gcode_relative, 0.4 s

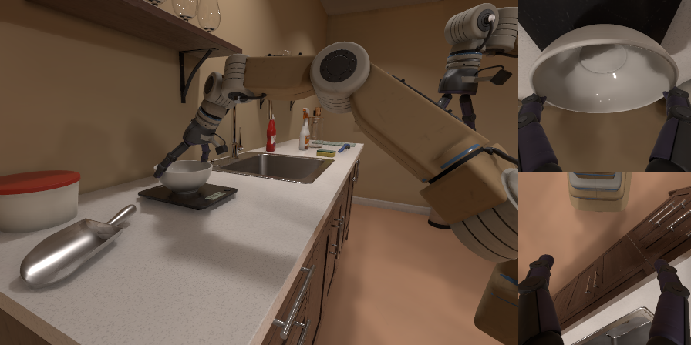R 279 55 1095, 0 0 -100, 0 100 0, 126, tips 0 -74 146, 0 74 147. L 560 638 990, 41 38 -83, -68 73 0, 126, tips 0 80 142, 0 -80 142. Camera -121 669 1137, 91 -34 -23, -34 -94 3

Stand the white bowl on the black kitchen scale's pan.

T1 G91 G1 X0.1 Y0.5 Z-0.1
T2 G91 G1 X0.7 Y0.0 Z1.9 A0.1 B0.0 C-0.1 S126.1
